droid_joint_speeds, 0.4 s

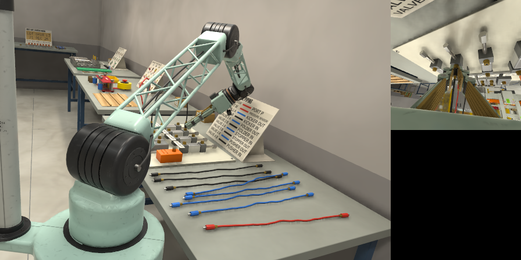R joints 24 60 62 43 82 53, 962 -162 91, 3 72 -69, -100 4 0, 13. Torso joints 19. Base. Camera -617 -176 534, 96 -1 -29, 3 -99 13

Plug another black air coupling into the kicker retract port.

[0.00, 0.00, 0.00, 0.00, 0.00, 0.00, 1.00, 0.000, 0.000, 0.000, 0.000]
